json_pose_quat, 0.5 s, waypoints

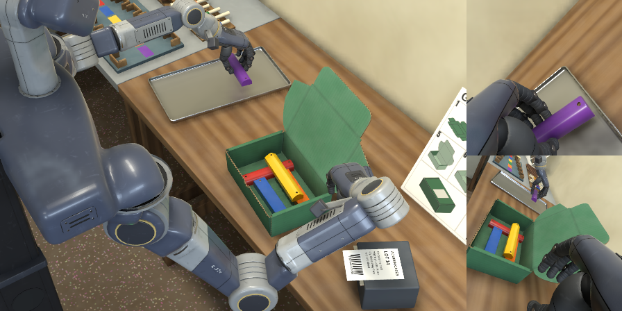R 492 -247 184, 10 24 -97, 36 90 26, 39, tips 15 20 124, 21 74 125, 4 74 126, -13 75 122, -27 77 110. L 647 366 63, 4 0 -100, -97 22 -4, 24, tips 16 -29 124, 21 -68 125, 4 -68 125, -13 -68 121, -27 -66 109. Base. Camera -173 -942 1259, 37 61 -70, 84 -55 -3
{"right": {"position": [0.492, -0.247, 0.184], "rotation": [0.026, 0.186, 0.974, 0.126], "gripper": 0.039, "thumb": [0.015, 0.020, 0.124], "index": [0.021, 0.074, 0.125], "middle": [0.004, 0.074, 0.126], "ring": [-0.013, 0.075, 0.122], "little": [-0.027, 0.077, 0.110]}, "left": {"position": [0.647, 0.366, 0.063], "rotation": [0.015, -0.625, 0.781, -0.014], "gripper": 0.024, "thumb": [0.016, -0.029, 0.124], "index": [0.021, -0.068, 0.125], "middle": [0.004, -0.068, 0.125], "ring": [-0.013, -0.068, 0.121], "little": [-0.027, -0.066, 0.109]}, "base": [0.000, 0.000, 0.000]}

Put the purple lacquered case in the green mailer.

{"right": {"thumb": [0.015, 0.019, 0.124], "index": [0.021, 0.073, 0.125], "middle": [0.004, 0.075, 0.126]}, "left": {"position": [0.537, 0.216, 0.107], "rotation": [0.011, -0.629, 0.777, -0.015], "gripper": 0.009, "thumb": [0.016, -0.048, 0.118], "index": [0.020, -0.057, 0.122], "middle": [0.004, -0.063, 0.123], "ring": [-0.012, -0.066, 0.122], "little": [-0.028, -0.066, 0.109]}}
